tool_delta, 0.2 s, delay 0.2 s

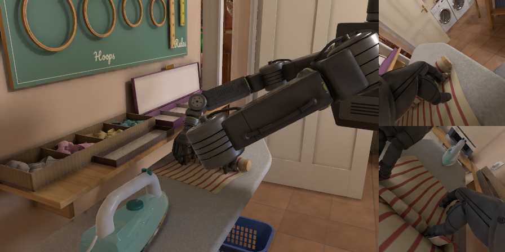R -7 463 1065, 1 100 -1, -50 0 -87, 53, tips 15 0 104, 17 63 105, 6 69 105, -10 57 102, -24 59 92. L 126 459 983, 0 100 1, -50 1 -86, 31, tips 12 -19 105, 18 -60 105, 4 -66 105, -10 -61 102, -23 -62 92. Base. Camera 1366, 0 30 95, 100 0 0

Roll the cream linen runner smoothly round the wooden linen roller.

R499527496500500500477t499517501i501498500m498493501r500503500l500504500 L500529497500500500503t500503500i500497500m500503500r500498500l500497500
